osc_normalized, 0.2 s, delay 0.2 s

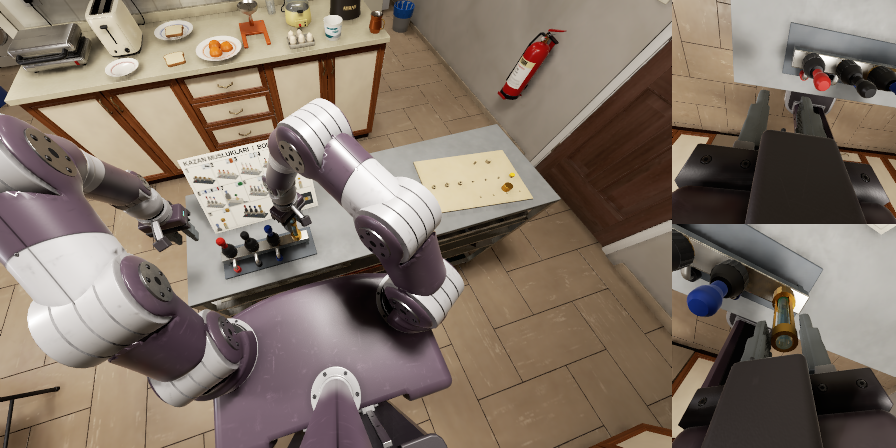R 404 16 999, -1 0 -100, 61 -79 0, 35. L 395 305 1081, 0 0 -100, 1 -100 0, 33. Base. Camera 4 -16 1713, 45 -13 -89, -27 -96 0

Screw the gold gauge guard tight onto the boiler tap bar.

[0.000, 0.004, 0.004, 0.000, 0.000, 0.000, 0.39, 0.000, 0.000, 0.000, 0.000, 0.000, 0.000, 0.29, 0.000, 0.000, 0.000]
